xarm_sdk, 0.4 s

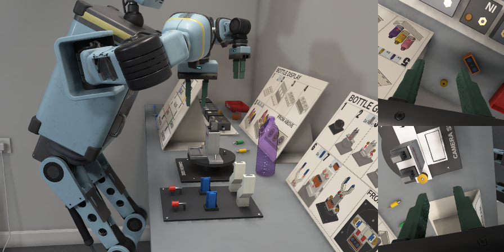R 343 -218 204, -1 9 -100, -99 -16 0, 33. L 495 304 214, 4 -15 -99, -42 90 -16, 44. Base. Camera 401 -1239 425, -7 96 -28, 100 8 3
right.set_servo_cartesian([342.7, -218.4, 204.0, -179.9, 4.9, -81.0])
right.set_gripper_position(259)
left.set_servo_cartesian([494.7, 304.5, 214.4, -171.0, -1.9, -155.4])
left.set_gripper_position(339)
base.move(0.0, 0.0, 0.0)

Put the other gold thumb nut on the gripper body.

right.set_servo_cartesian([343.0, -218.3, 202.3, -180.1, 4.9, -81.0])
left.set_servo_cartesian([570.1, 351.0, 152.6, -175.6, -1.6, -144.2])
